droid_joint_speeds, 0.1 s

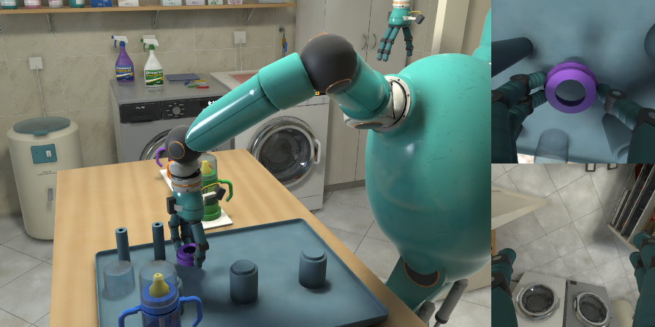R joints 0 136 38 107 138 -92 -51, 336 -283 338, 0 0 -100, 0 100 0, 126, tips 0 -75 146, 12 74 147, -12 74 147. L joints 77 139 -110 102 -66 56 141, 120 665 55, -1 0 -100, -99 12 1, 52, tips 0 33 145, 12 -36 146, -12 -35 146. Torso joints 468. Base. Camera -595 1083 580, 73 -57 -37, -62 -79 0

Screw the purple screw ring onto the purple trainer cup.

[-0.02, 0.02, 0.00, -0.01, 0.01, 0.01, -0.01, 0.00, 0.000, 0.000, 0.000, 0.000, 0.000, 0.000, 0.000, 0.000, 0.000, -0.06, 0.03, 0.69, -0.02, 0.05, 0.59, 0.16, 0.71, 0.000, 0.000, 0.000, 0.000, 0.000, 0.000, 0.000, 0.000, 0.000, 0.001, 0.000, 0.000, 0.00]
